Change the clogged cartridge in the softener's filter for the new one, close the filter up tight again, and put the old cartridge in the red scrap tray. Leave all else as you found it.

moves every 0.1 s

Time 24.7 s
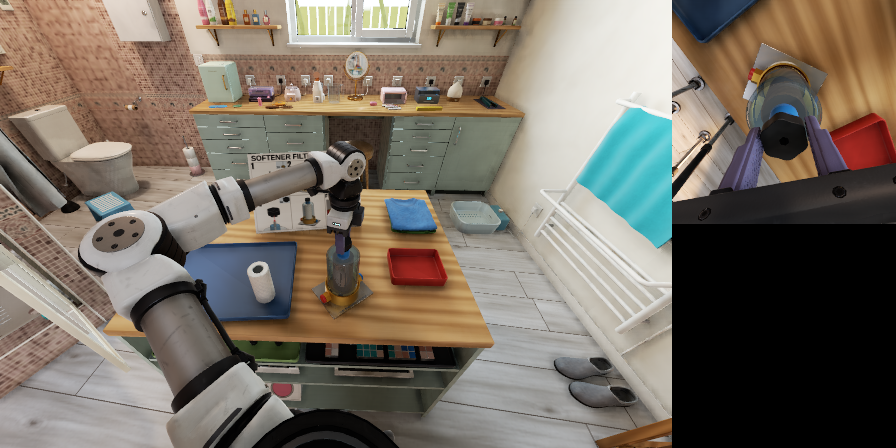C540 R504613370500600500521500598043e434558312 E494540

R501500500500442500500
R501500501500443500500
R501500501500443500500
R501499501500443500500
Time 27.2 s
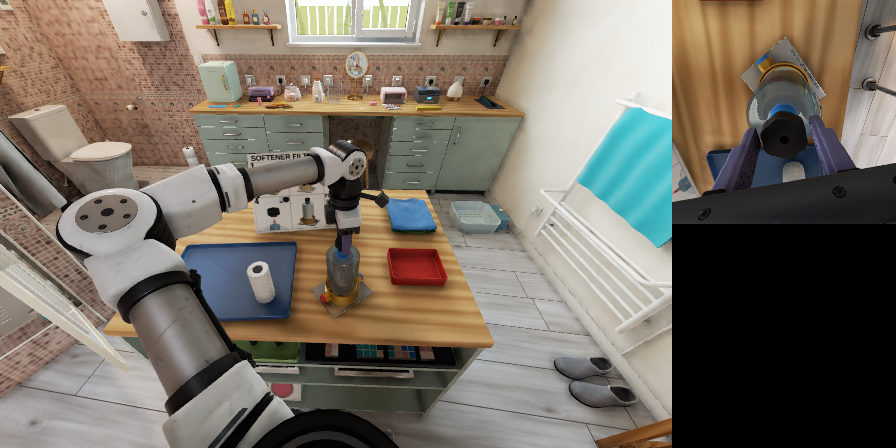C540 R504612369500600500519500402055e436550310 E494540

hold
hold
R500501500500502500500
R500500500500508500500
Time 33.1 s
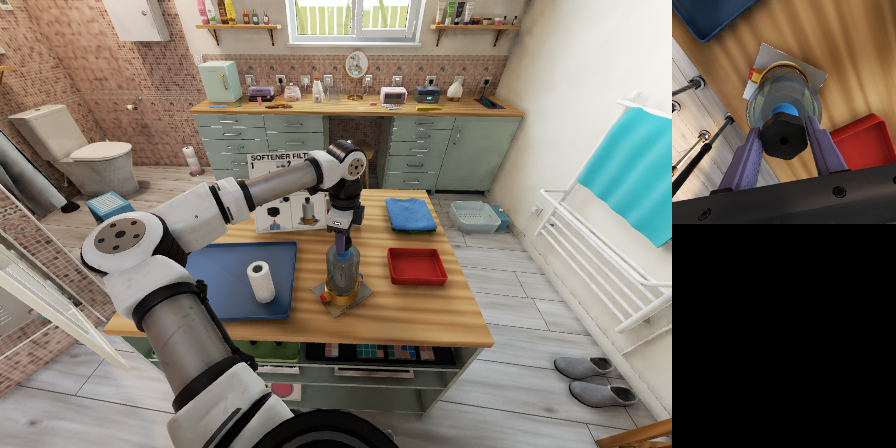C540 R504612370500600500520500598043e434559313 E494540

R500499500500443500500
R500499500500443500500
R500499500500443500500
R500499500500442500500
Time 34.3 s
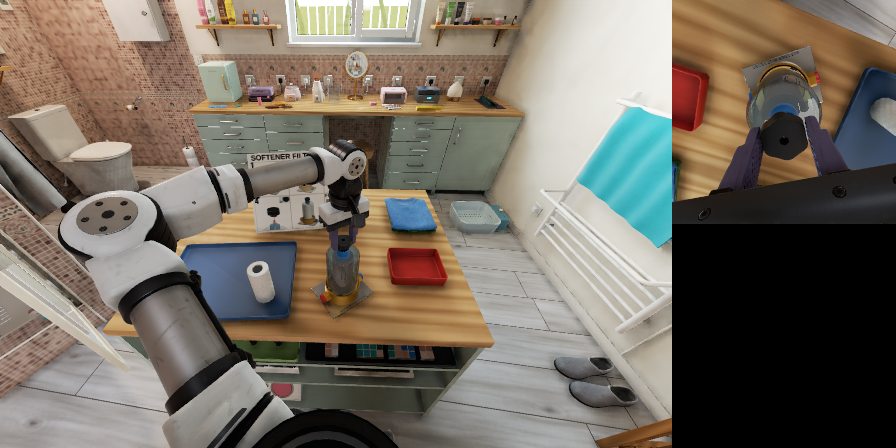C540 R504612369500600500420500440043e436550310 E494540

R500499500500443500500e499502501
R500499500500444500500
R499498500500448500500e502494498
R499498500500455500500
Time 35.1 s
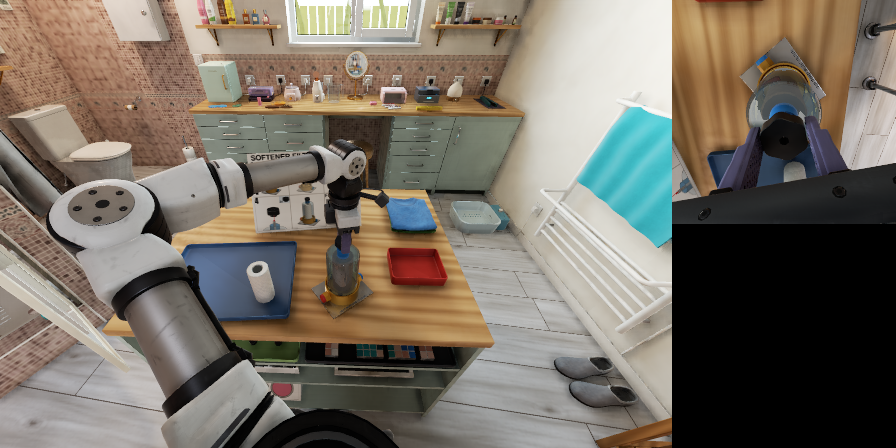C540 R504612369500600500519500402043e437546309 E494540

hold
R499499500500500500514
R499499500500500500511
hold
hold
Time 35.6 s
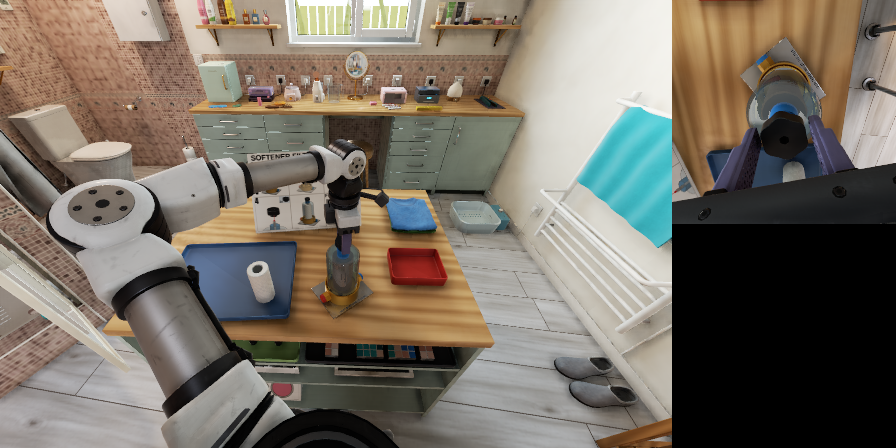C540 R504612369500600500519500402050e437546309 E494540

R500499500500502500500
R501500500500508500500
R501500500500516500500
R500500500500530500500
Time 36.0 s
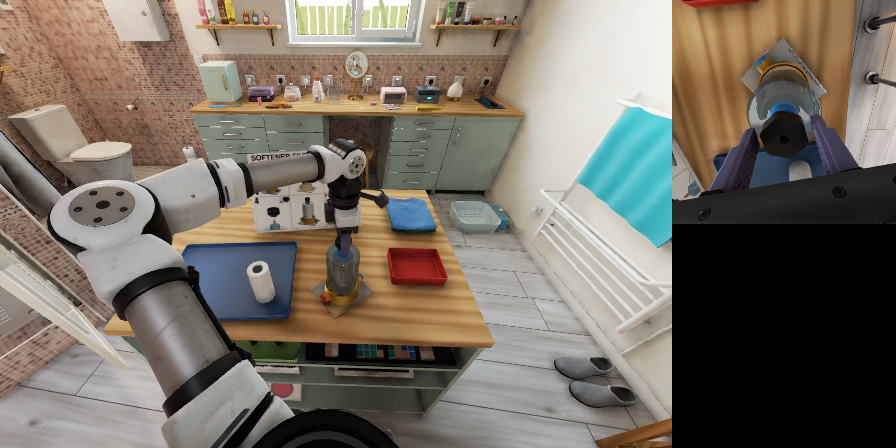C540 R504612369500600500508500400054e436547310 E494540

R500500500500542500500
R500500500500551500500
R500501500500554500500
R500500500500555500500
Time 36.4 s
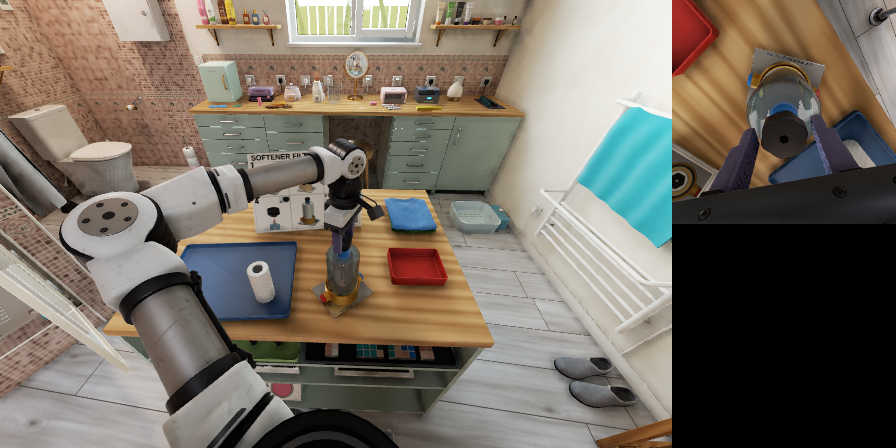C540 R504612369500600500445500416054e435552311 E494540

R500500500500555500500
R500500500500555500500
R500501500500555500500e497516504
R500501500500555500500
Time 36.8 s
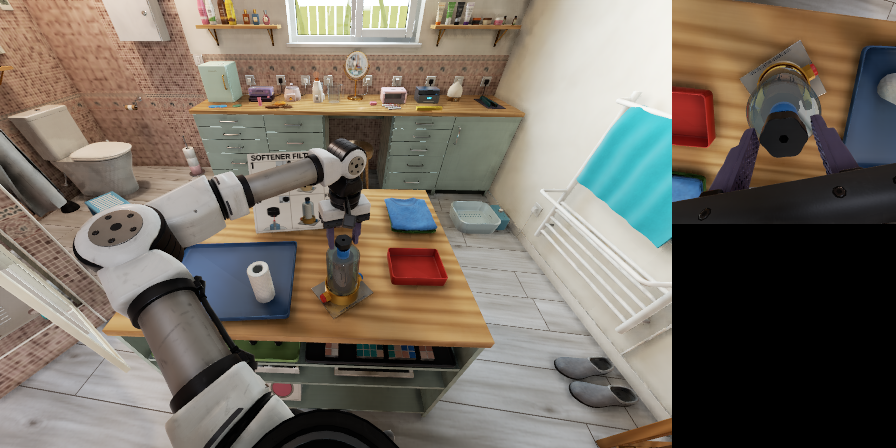C540 R504612369500600500402500479054e434558312 E494540

R500500500500555500500
R500500500500555500500
R500500500500555500500
R500501500500555500500
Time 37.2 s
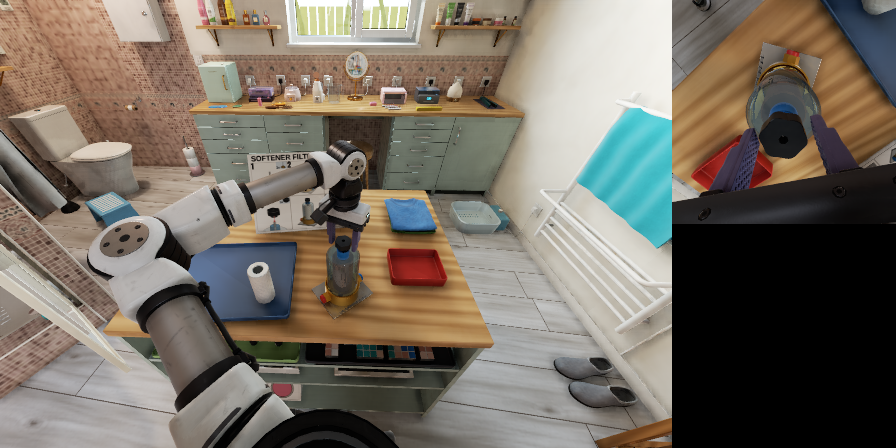C540 R504612369500600500411500545054e434563313 E494540

R500500500500555500500
R500500500500555500500
R500500500500555500500e500513502
R500500500500555500500
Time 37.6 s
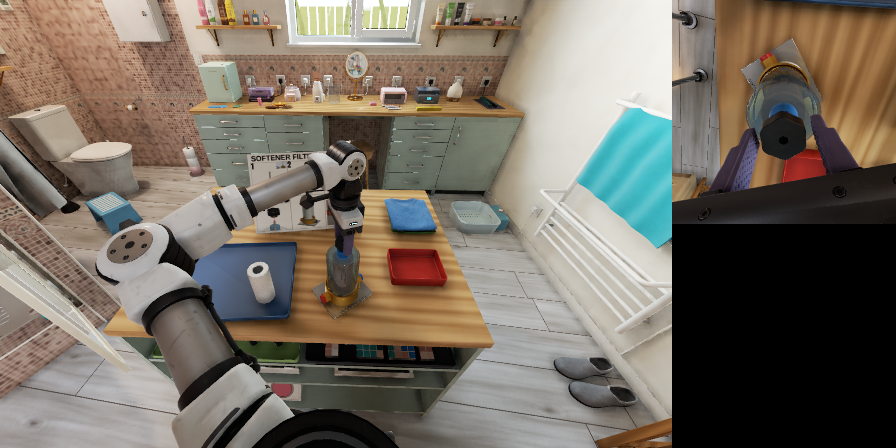C540 R504612370500600500477500597054e434566314 E494540

R500501500500555500500
R500500500500555500500
R500500500500555500500e500492499
R500500500500555500500
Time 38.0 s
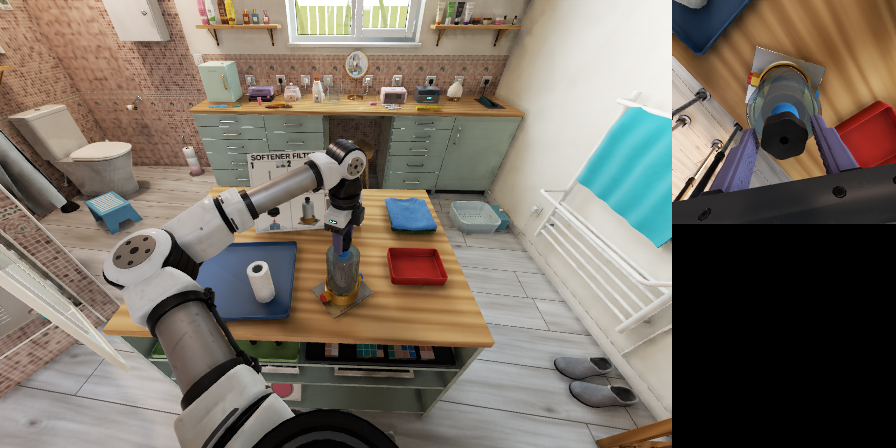C540 R504612370500600500543500590054e434568314 E494540

R500500500500555500500
R501501500500555500500
R500500501500555500500
R500500500500553501500e500492499
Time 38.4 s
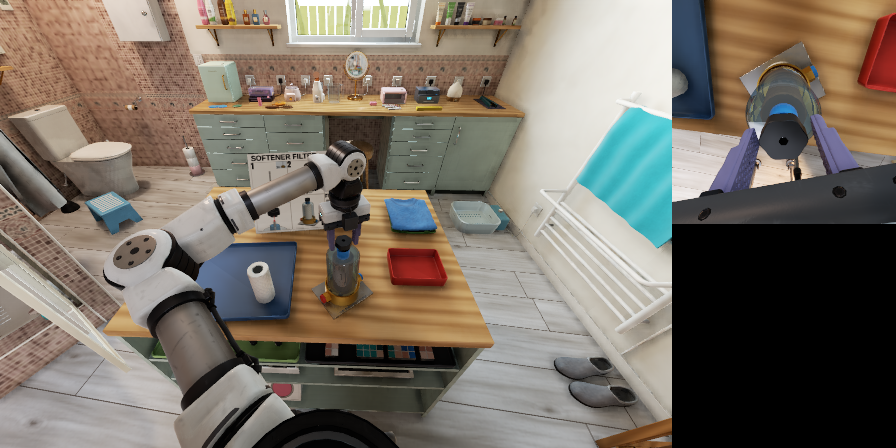C540 R504612369500600500597500525054e434569315 E494540

R500500499500549501500e500488498
R500500499500538500500
R500501500500525500500
R500500501500512500500
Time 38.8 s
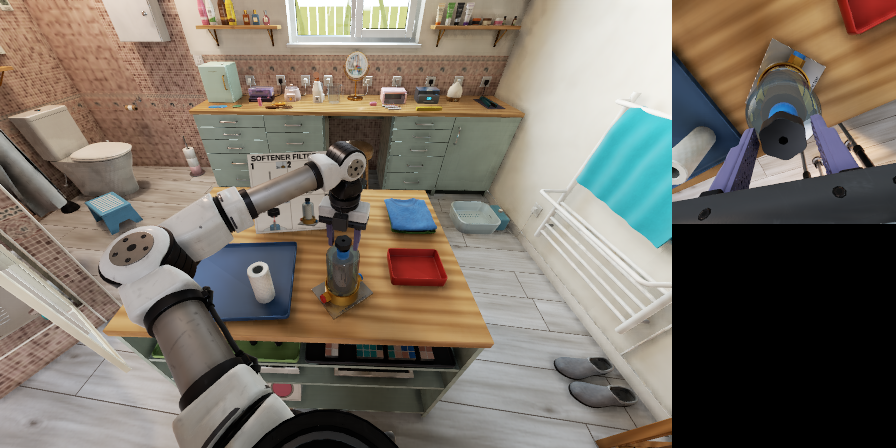C540 R504613369500600500596500471054e434567314 E494540

hold
R500500500500501500500
R499500500500500500460
R499500500500500500460
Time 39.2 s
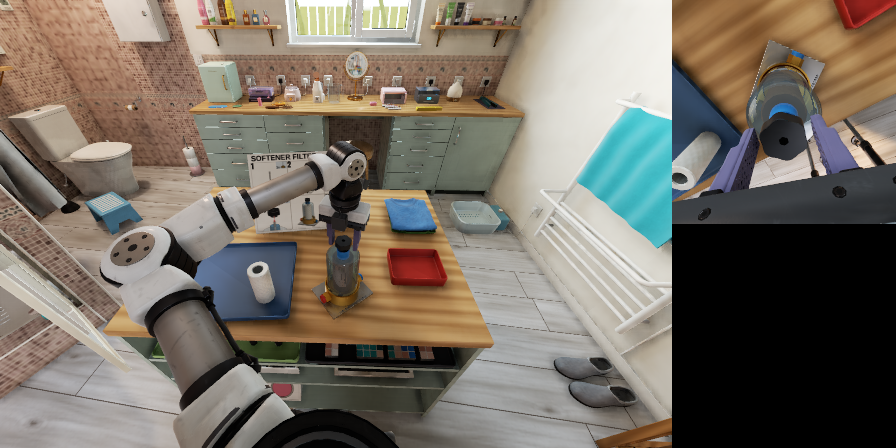C540 R504613369500600500594500467054e434567314 E494540

R500500500500500500460
R500500500500500500460
R500500500500500500490
R500500500500500500490
R500500500500500500490
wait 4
R500500500500494500500
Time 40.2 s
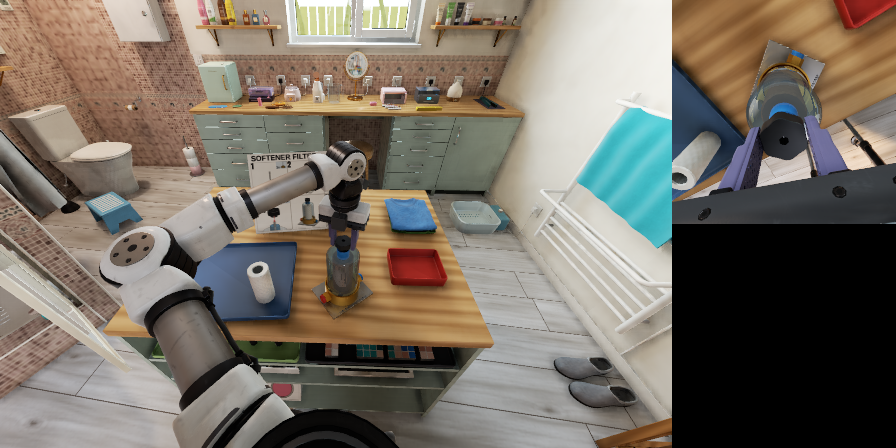C540 R504613369500600500594500467043e434567314 E494540

R500500500500487500500
R500500500500475500500
R500500500500463500500
R500500500500452500500
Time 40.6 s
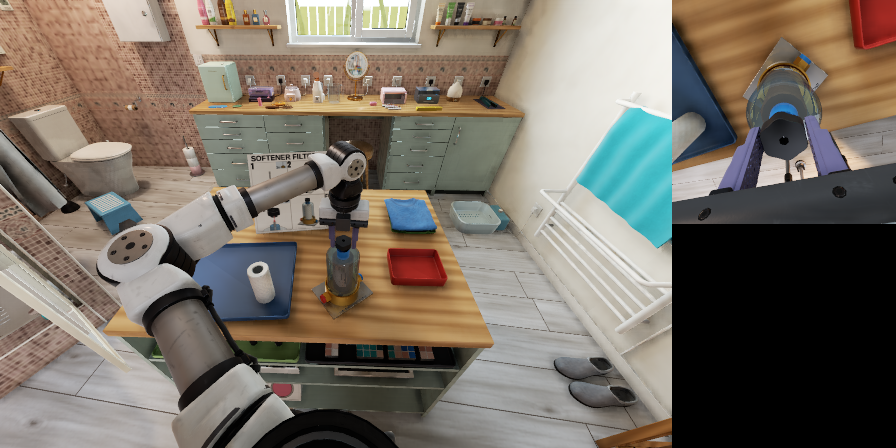C540 R504613369500600500600500499043e434566314 E494540

R500499500500446500500
R500499500500444500500
R500499500500443500500
R500499500500443500500
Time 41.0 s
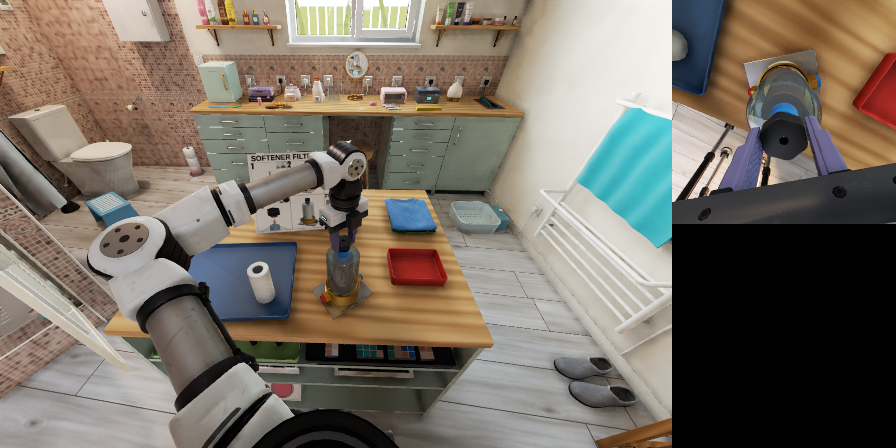C540 R504613369500600500579500561043e434562313 E494540

R500499500500443500500
R500499500500443500500
R500499500500442500500
R500499500500442500500
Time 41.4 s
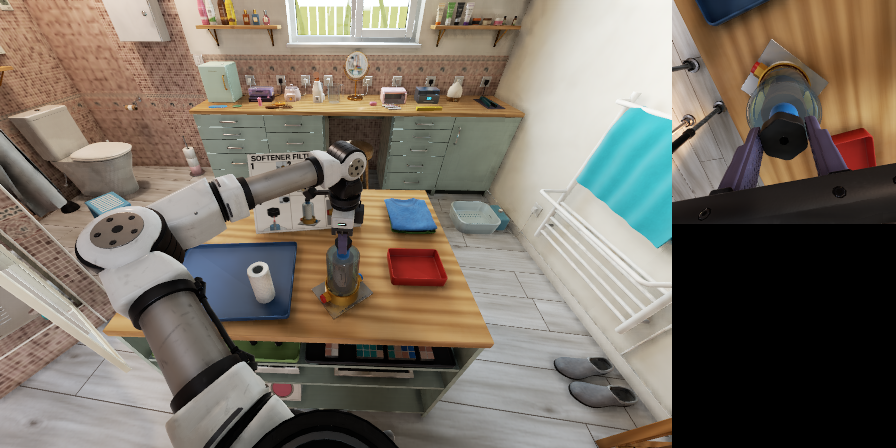C540 R504613370500600500500500600043e434557312 E494540

R500499500500443500500
R500499500500443500500
R500499500500443500500
R500498500500443500500e501496499
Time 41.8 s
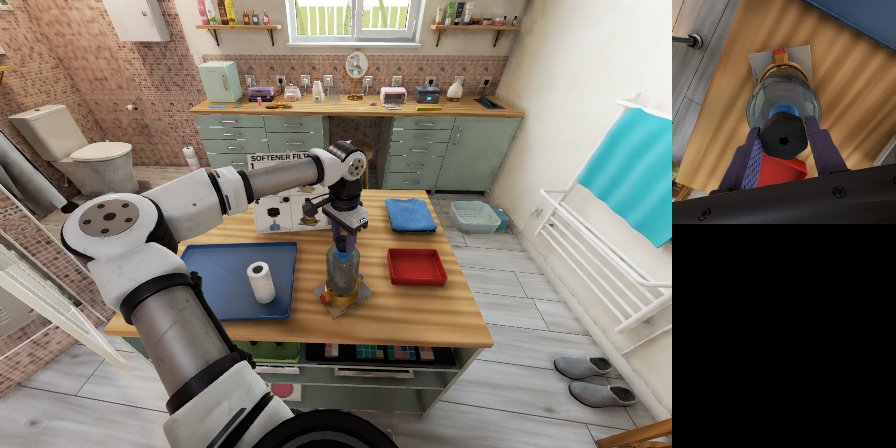C540 R504613369500600500428500569043e435551311 E494540

R500498500500443500500e500500500
R500498500500442500500
R500498500500442500500e500500500
R500498501500443500500e500502500
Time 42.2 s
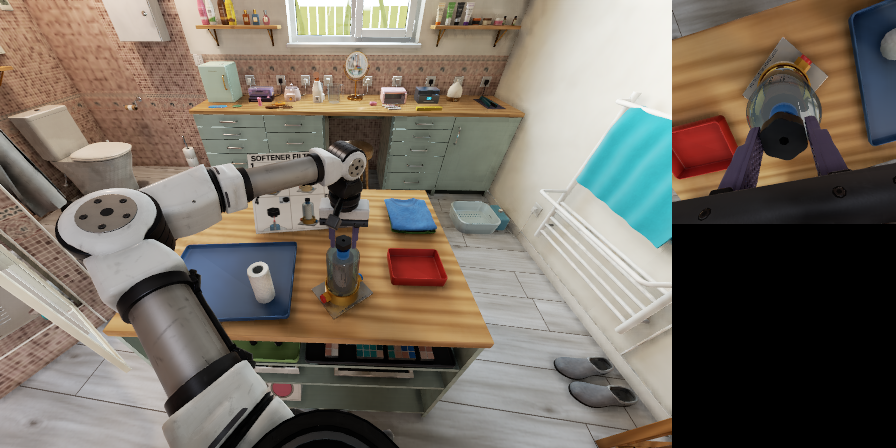C540 R504612369500600500400500496043e435550310 E494540

R500498501500443500500e501499500
R500498500500443500500e500502500
R500498500500443500500
R500498500500443500500e501496499
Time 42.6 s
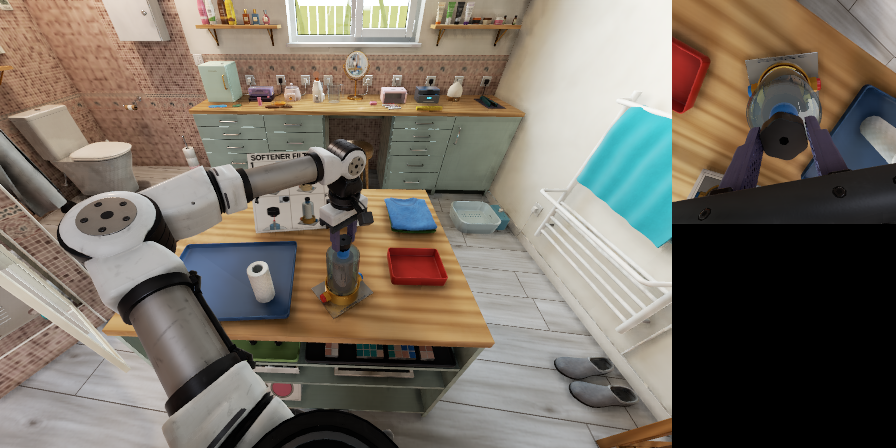C540 R504612369500600500426500433043e435550310 E494540

R500498500500443500500e500501501
R500498500500448500500
R500498500500455500500e502494499
R500498500500467500500
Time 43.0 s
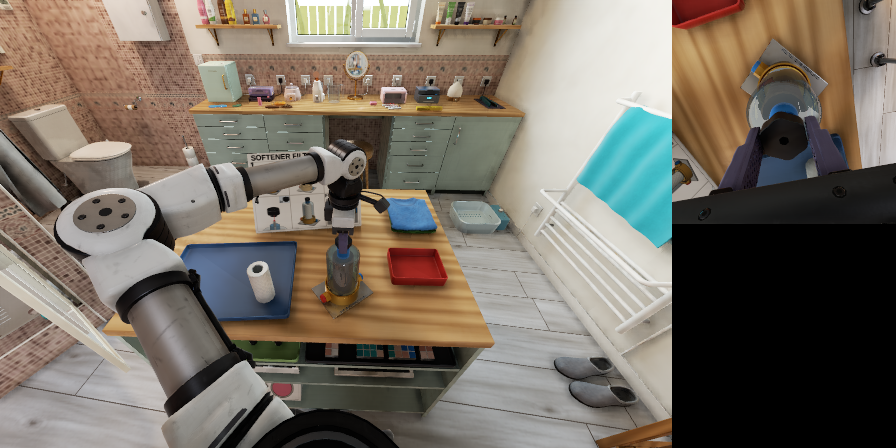C540 R504612369500600500492500400043e436549310 E494540

R500498500500479500500
R499498500500490500500
hold
hold
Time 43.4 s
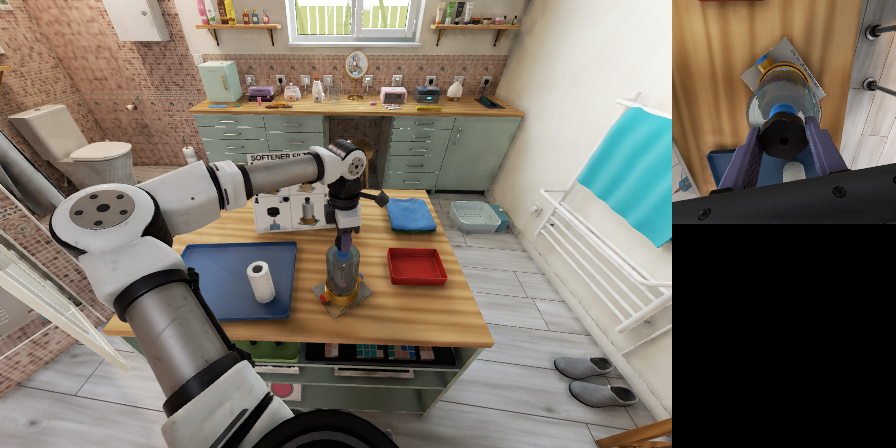C540 R504612369500600500519500402043e436547310 E494540

R500498500500500500514
R500498500500500500511
hold
hold
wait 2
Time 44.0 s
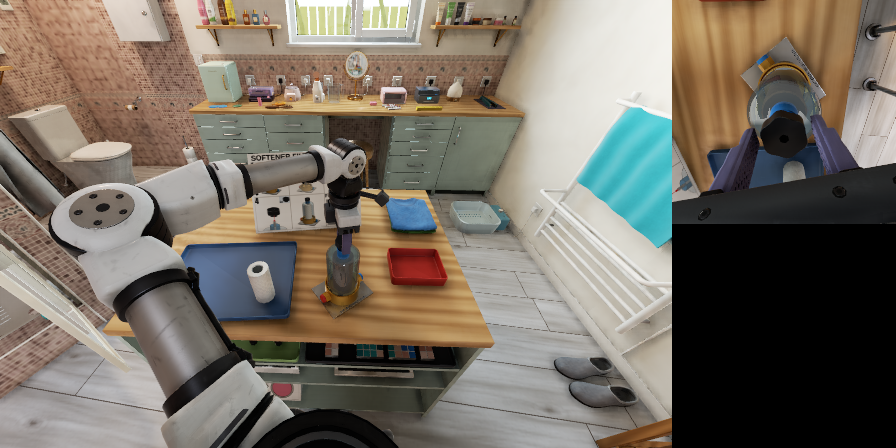C540 R504611369500600500519500402054e436547310 E494540

R500500500500502500500
R500500500500508500500
R500500500500516500500
R500501500500530500500
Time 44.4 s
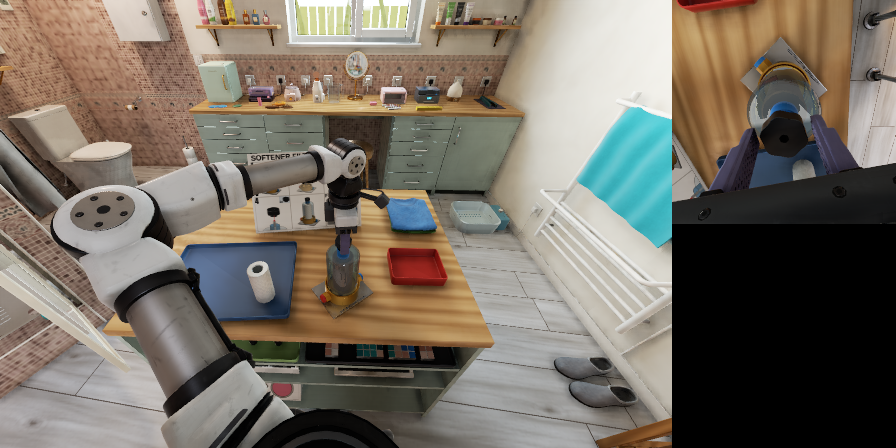C540 R504611369500600500503500400054e436548310 E494540

R500501500500542500500
R500500500500550500500
R500500500500554500500
R500500500500555500500e497517505
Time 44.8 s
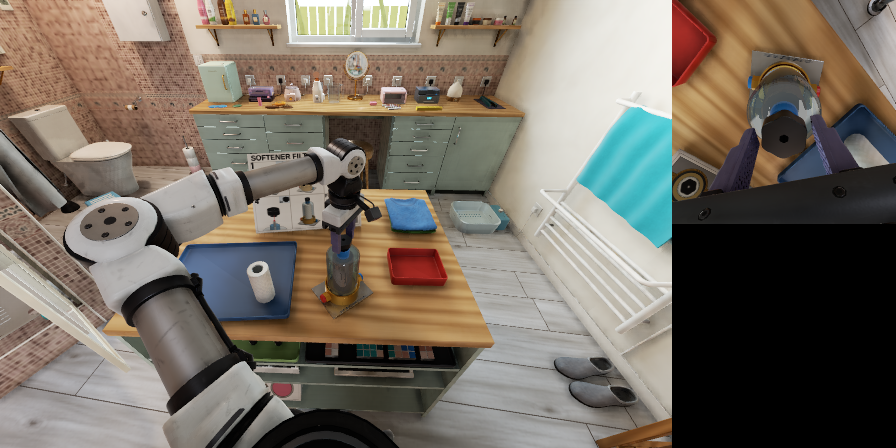C540 R504611369500600500437500422054e435553311 E494540

R500500500500555500500
R500500500500555500500
R500501500500555500500
R500500500501555500500
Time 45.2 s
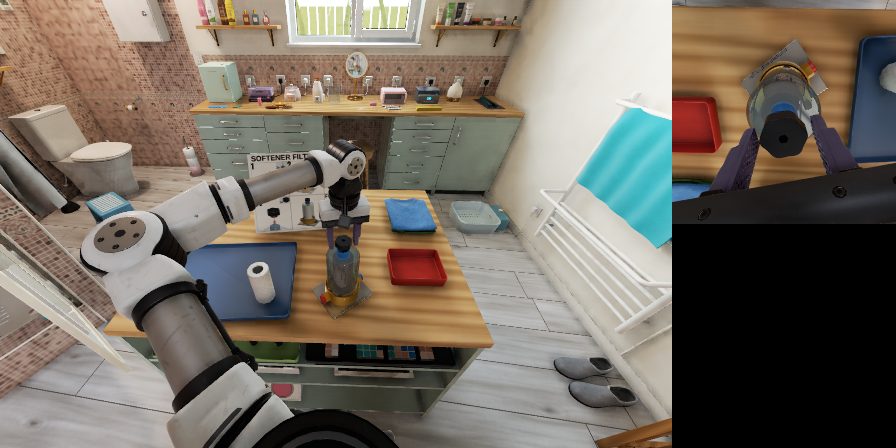C540 R504612369500600500402500479054e434559313 E494540

R500501500500555500500
R500500500500555500500
R501500500500555500500
R500500500500555500500e500513503
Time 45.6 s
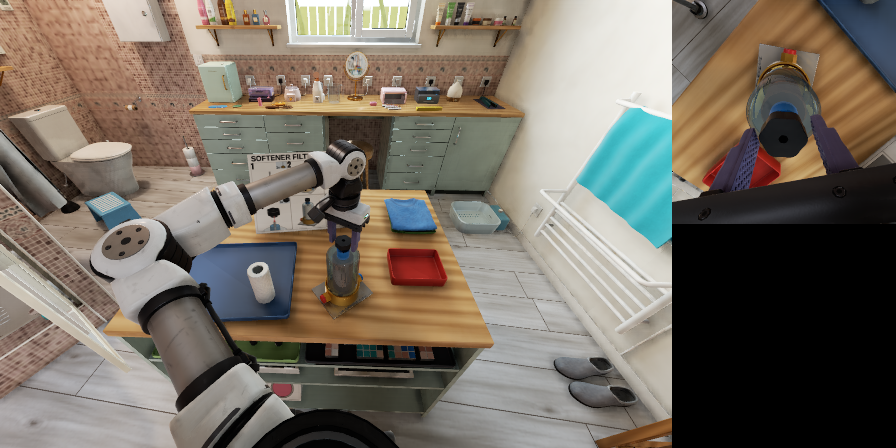C540 R504612369500600500415500553054e434563313 E494540

R500501500500555500500
R500501500500555500500
R500500500500555500500
R500500500500555500500
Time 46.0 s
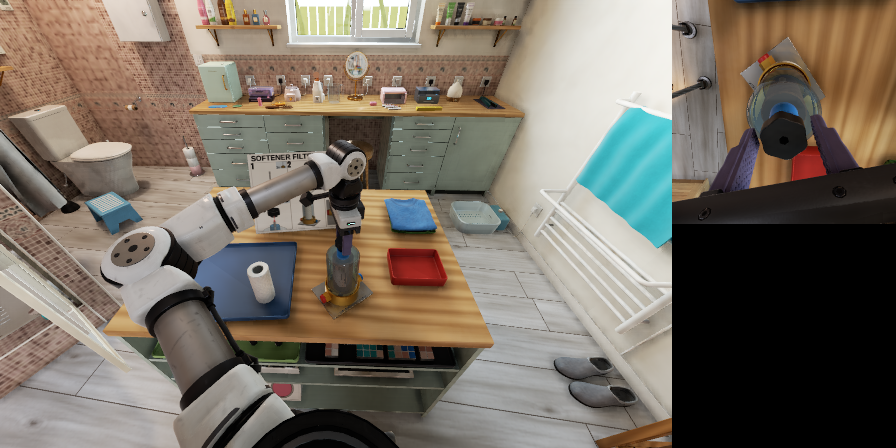C540 R504612370500600500477500597054e434568314 E494540

R500500500500555500500e500495499
R500500500500555500500
R500500500500555500500
R500501500500555500500
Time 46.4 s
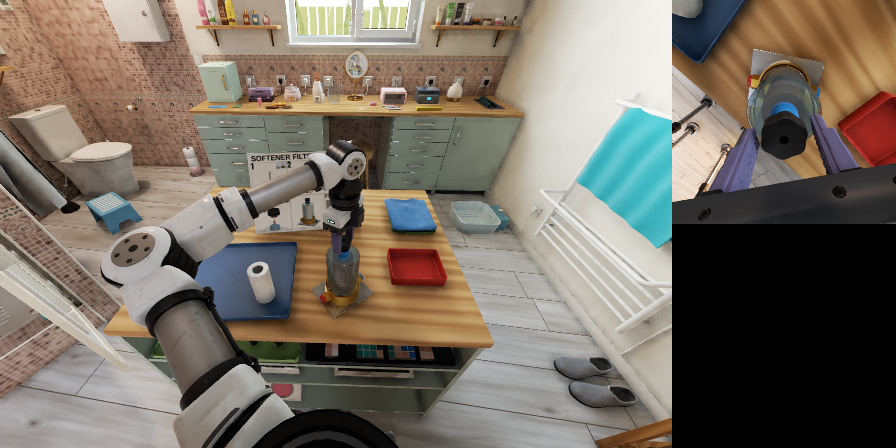C540 R504612370500600500559500580054e434568315 E494540

R500501500500555500500
R500500500500555500500e500501500
R500500500500555500500e500490498
R500500500500553500500
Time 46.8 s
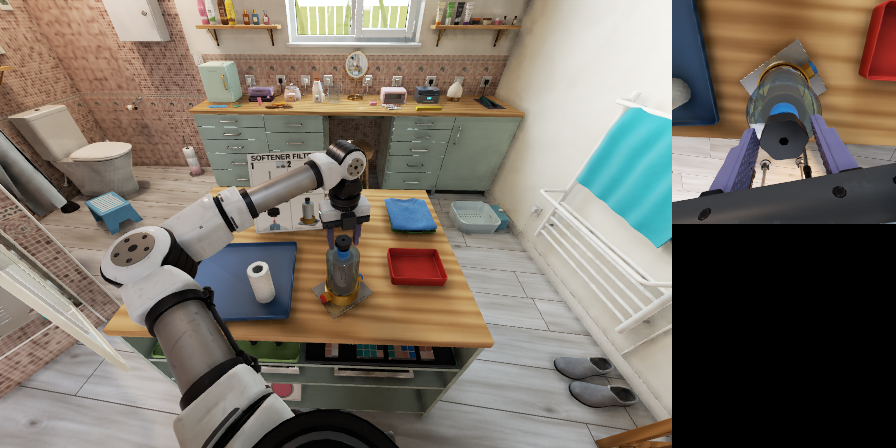C540 R504612369500600500597500525054e434568314 E494540

R500500500500549500500
R500500500500538500500
R500500501500525500500
R500500500500513500500
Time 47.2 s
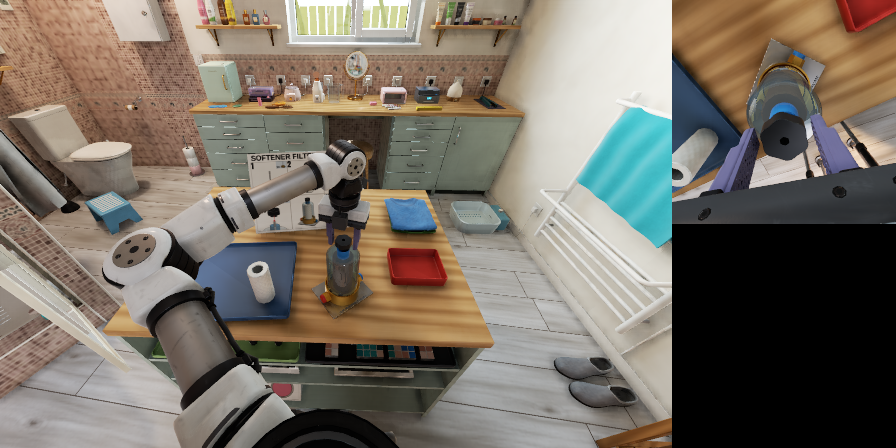C540 R504612369500600500595500469054e434568315 E494540

hold
hold
R500500500500499500460
R500500500500500500460
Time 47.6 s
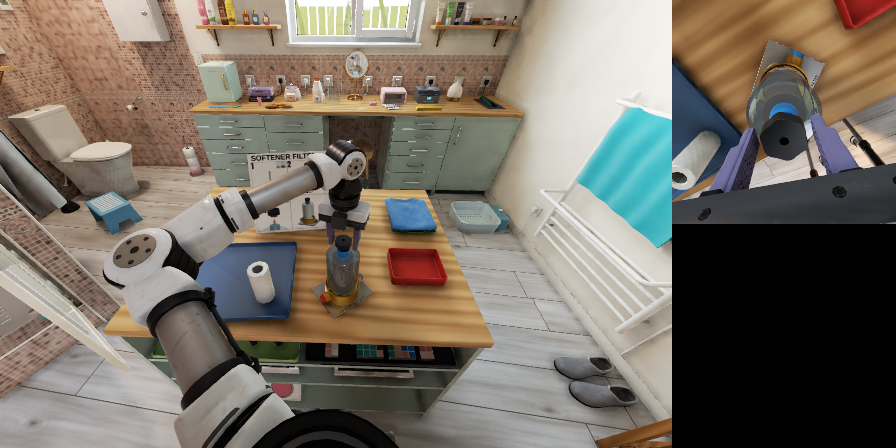C540 R504612369500600500594500467054e434569315 E494540

R500500500500500500460
hold
hold
R500500500500500500460
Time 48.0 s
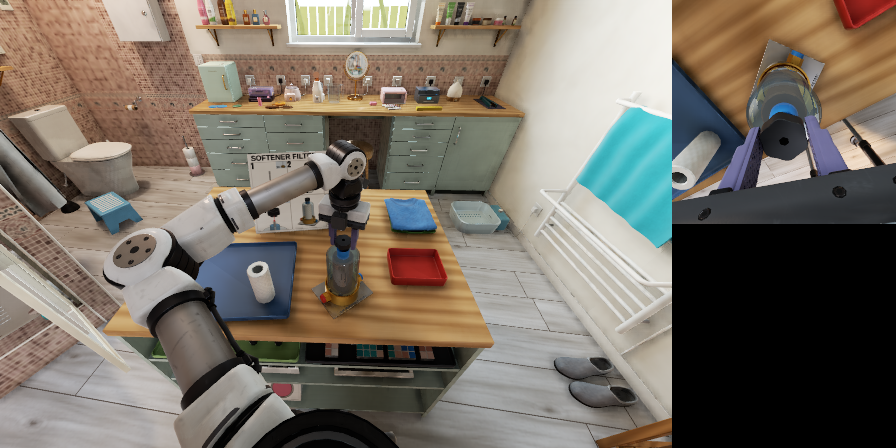C540 R504612369500600500594500467043e434569315 E494540

R500500500500500500490
R500500500500500500490
R500500500500500500490
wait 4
R500500500500494500500
R500500500500487500500
R500500500500475500500
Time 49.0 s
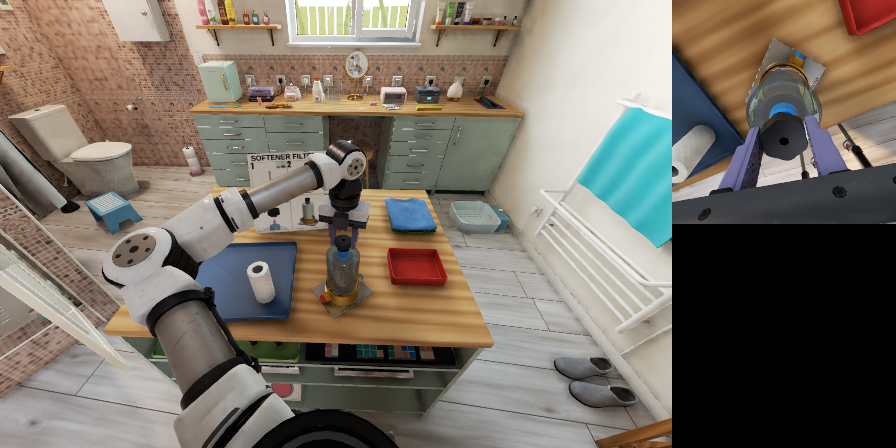C540 R504612369500600500598500479043e434568315 E494540

R500499500500463500500
R500499500500453500500
R500499500500447500500
R500499500500444500500
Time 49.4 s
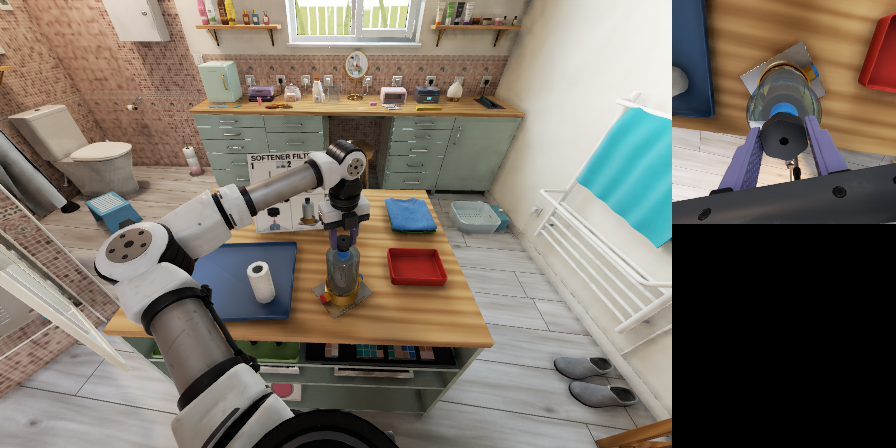C540 R504612369500600500590500544043e434565314 E494540

R500499500500443500500
R500499500500442500500
R500499500500442500500
R500499500500443500500
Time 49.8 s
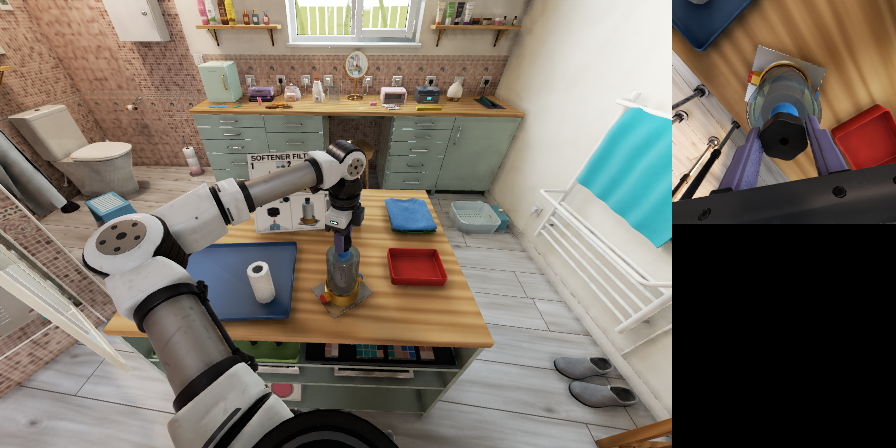C540 R504612370500600500539500592043e434561313 E494540

R500499500500443500500
R500499500500443500500
R500499500500443500500
R500498500500443500500
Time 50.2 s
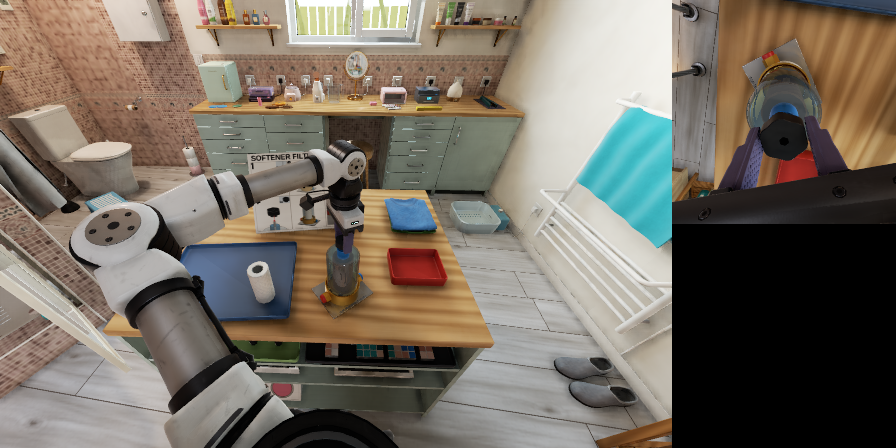C540 R504612369500600500461500592043e434555312 E494540

R500498500500442500500
R500498500500442500500
R500498500500443500500e502492499
R500498500500443500500e501500500
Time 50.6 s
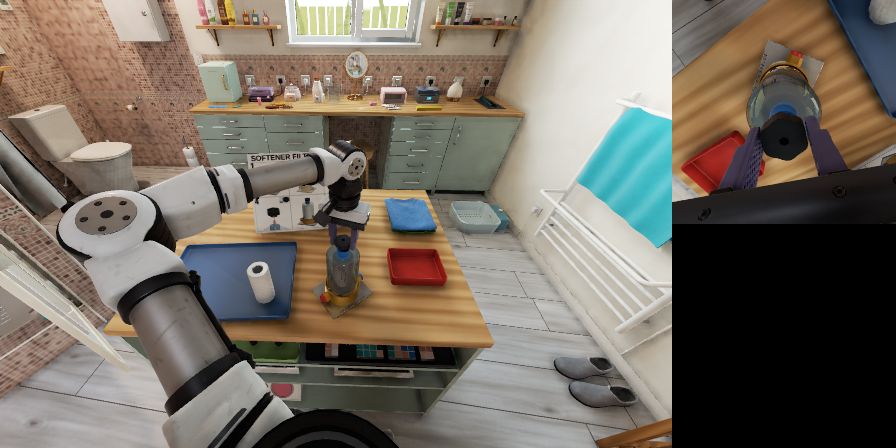C540 R504612369500600500404500526043e435550310 E494540

R500498501500443500500
R500498500500442500500e500502501
R500498500500442500500e499502501
R500498500500443500500
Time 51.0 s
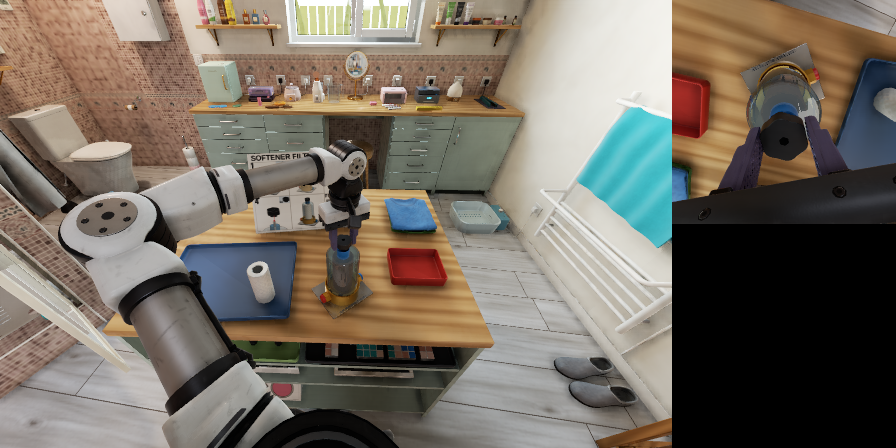C540 R504612369500600500414500448043e435551310 E494540

R500498500500443500500e500499500
R500498500500443500500e500501500
R500498500500443500500
R500498500500448500500e500500500
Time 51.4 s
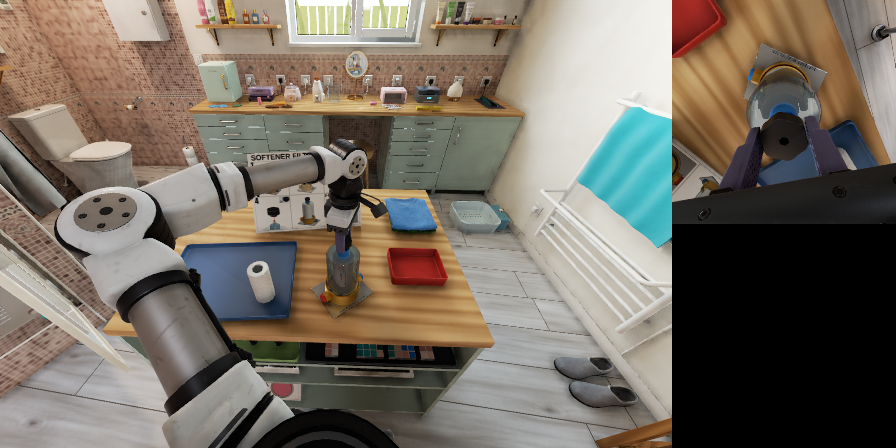C540 R504612369500600500468500405043e436549310 E494540

R500498500500455500500e498505501
R499500500500468500500
R499500500500480500500
R500500500500490500500
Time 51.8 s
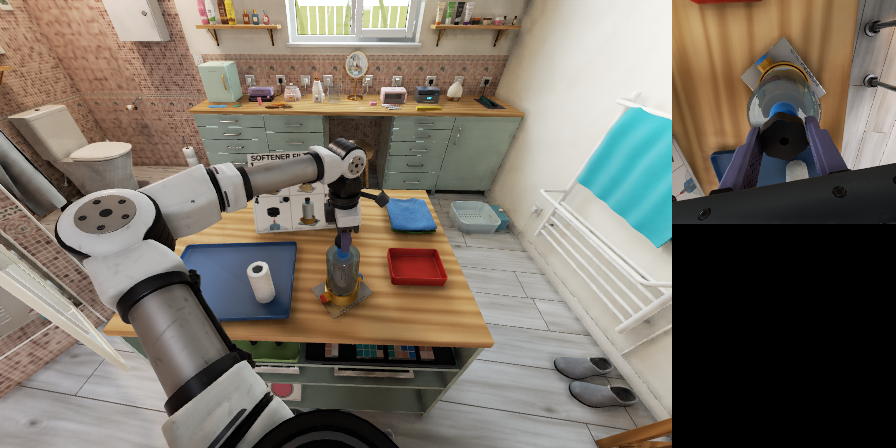C540 R504611369500600500518500402043e435550310 E494540

hold
hold
hold
R500497500
R500493500
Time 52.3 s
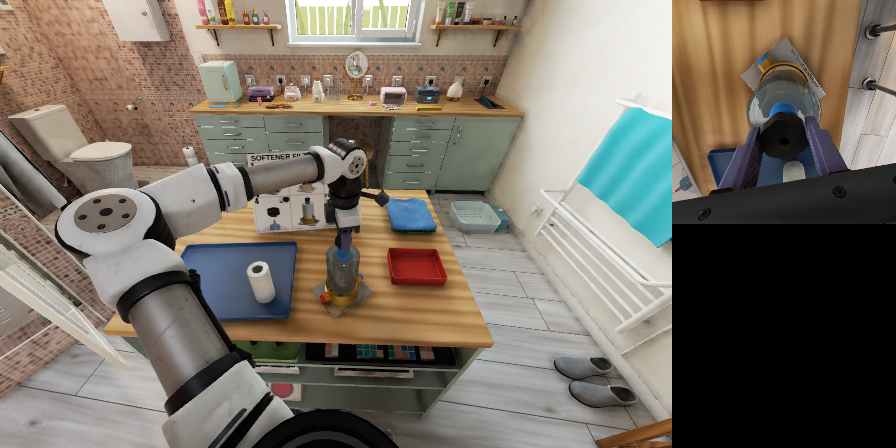C540 R504611369500600500519500402043e436549310 E494540

R500489500
R500487499
R500486500
R498485501
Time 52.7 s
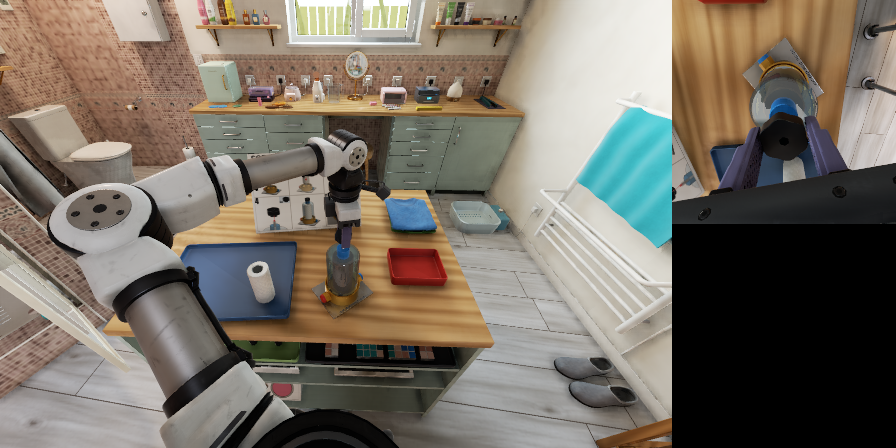C540 R504607369500600500519500402043e436547309 E494540

R491484506
R481484511
R471492517
R464502521
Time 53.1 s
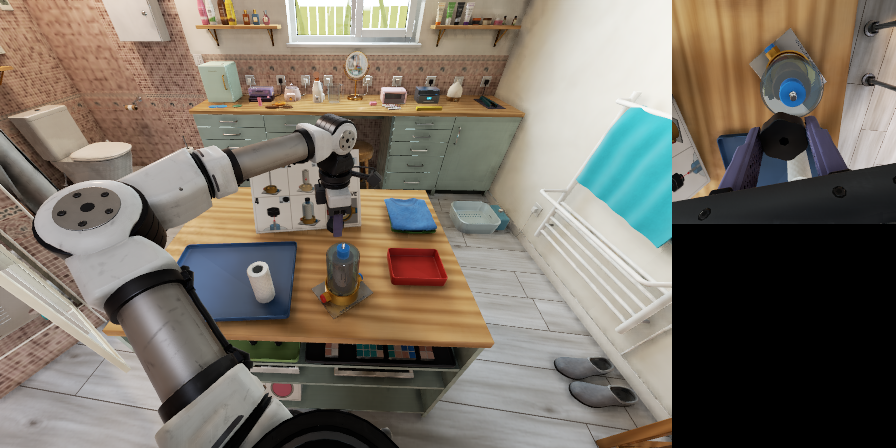C540 R499601372500600500519500402043e435545308 E494540

R461508523
R461508523
R461507522e494512500
R460507522
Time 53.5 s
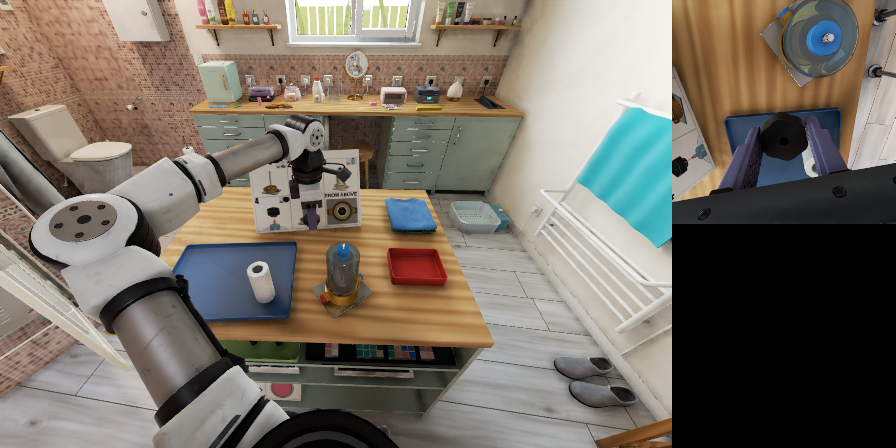C540 R482604382500600500519500402043e432550307 E494540

R460507523
R461508523
R463512523
R465517521
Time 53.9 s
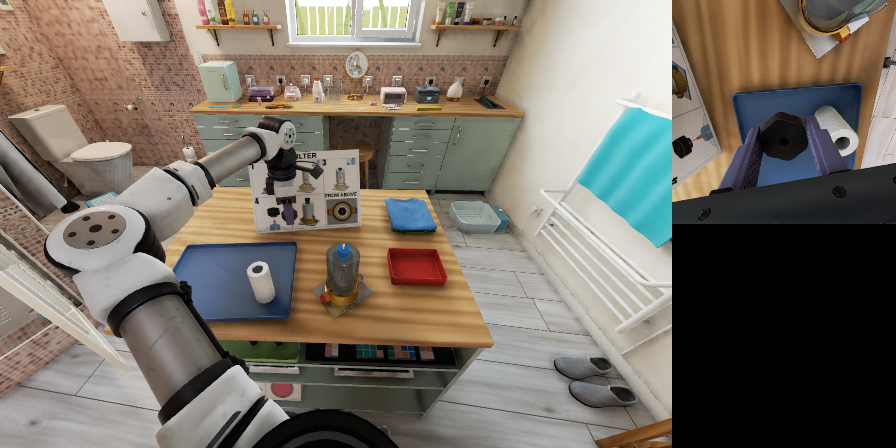C540 R466607392500600500519500402043e432554308 E494540

R470526518
R475533514
R481539511
R485542509
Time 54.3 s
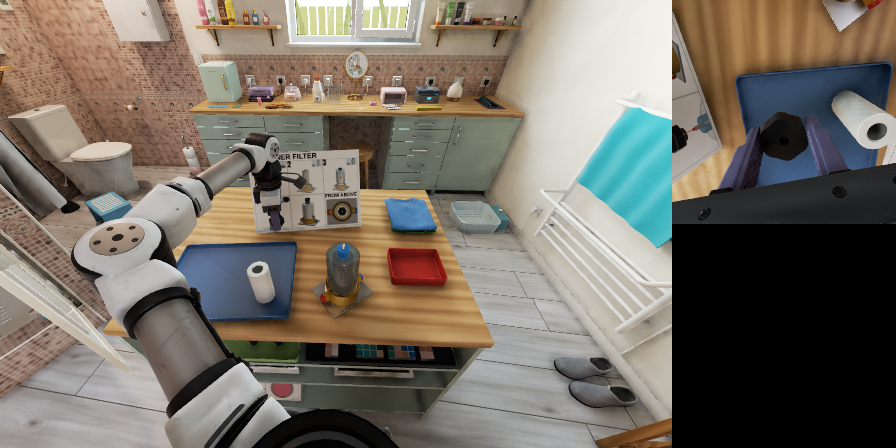C540 R456618397500600500519500402043e432562311 E494540

R489544506
R492545504
R495545502
R498545501
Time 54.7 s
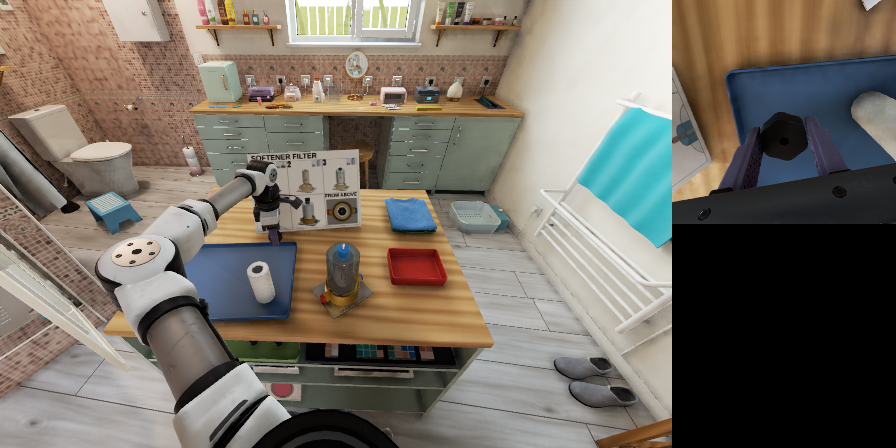C540 R451636400500600500519500402043e431571312 E494540

R500543500
R500540500
R501531500
R500521500
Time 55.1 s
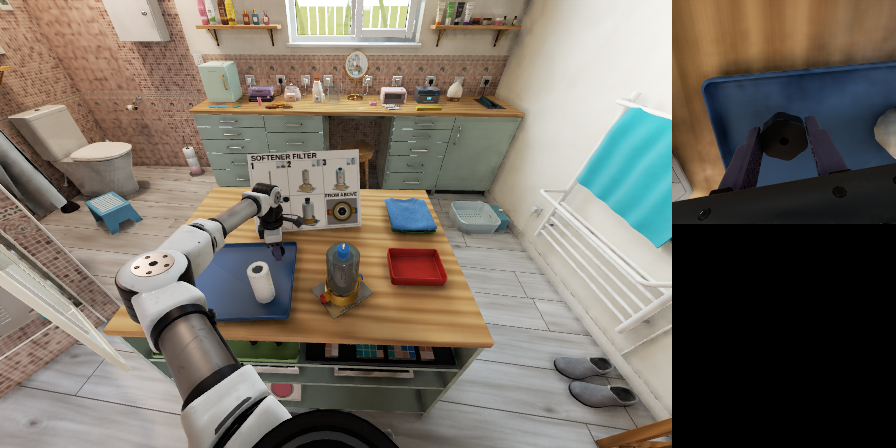C540 R451655400500600500519500402043e432579313 E494540

R500514500
R500511500
R500509500
R500507500
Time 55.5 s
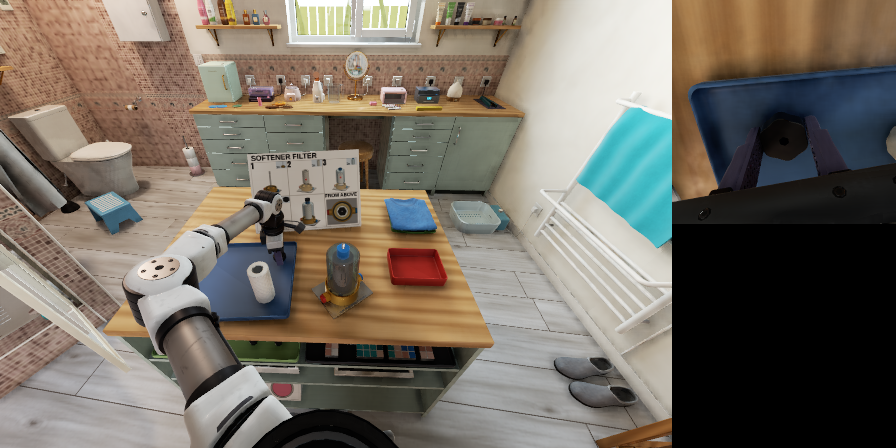C540 R451660400500600500519500402043e432582314 E494540

R500504500
R500503499
hold
hold
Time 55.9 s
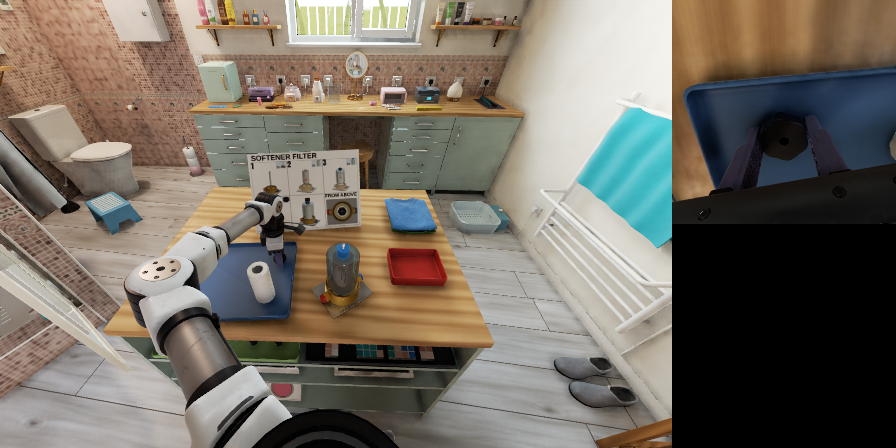C540 R451661400500600500519500402043e432583314 E494540

R500501500
hold
R500501500500500500514
hold
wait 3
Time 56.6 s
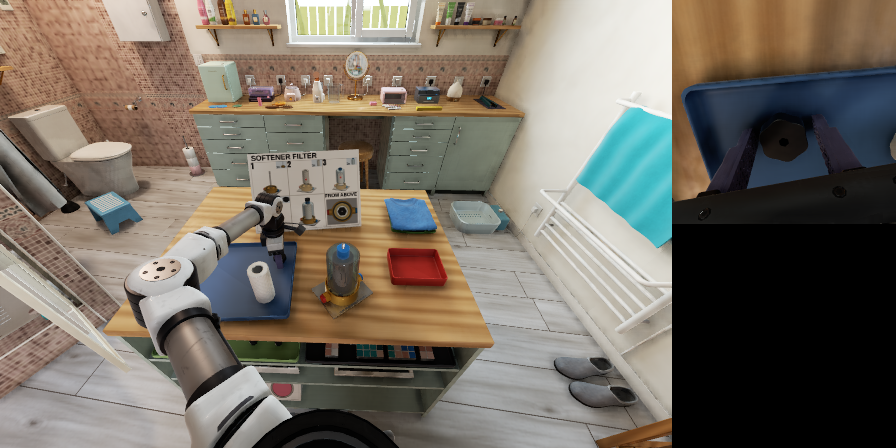C540 R451661400500600500519500402057e432583314 E494540

hold
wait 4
R500495500
R500489500
R500478500
